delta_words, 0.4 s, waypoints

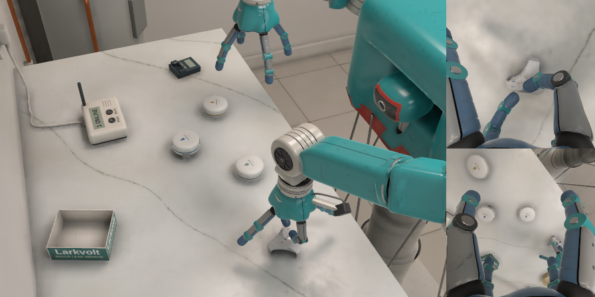R 59 558 831, 0 100 0, 34 0 -94, 126, tips 0 -73 123, 72 0 123, 0 72 123, -72 0 123. L 122 772 572, 1 100 0, 34 0 -94, 12, tips 0 14 111, 96 0 108, 0 -12 111, -96 0 108. Camera 811, 0 70 72, 100 0 0

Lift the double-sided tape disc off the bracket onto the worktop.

R right 0 L left 1 down 10 near 1 ccw 1 close 12t500495499i499500500m500506498r501500500
